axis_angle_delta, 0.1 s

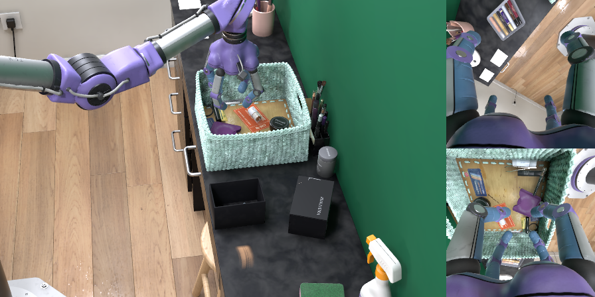R 738 -183 138, -2 0 -100, -42 91 1, 66, tips 0 -42 179, 43 0 179, 0 43 179, -43 0 178. L 785 180 338, 0 0 -100, -45 -89 0, 195, tips 0 110 179, 110 0 179, 0 -110 179, -110 0 179. Camera -45 -1481 1367, 37 63 -68, 86 -50 0

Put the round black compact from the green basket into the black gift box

right position: 0.2 0.3 -6.1; rotation: 0.17 -0.81 -0.56 1.3; gripper: 6.6; thumb: 0.0 0.0 0.0; index: 0.0 0.0 0.0; middle: 0.0 0.0 0.0; ring: 0.0 0.0 0.0
left position: 0.0 0.0 0.0
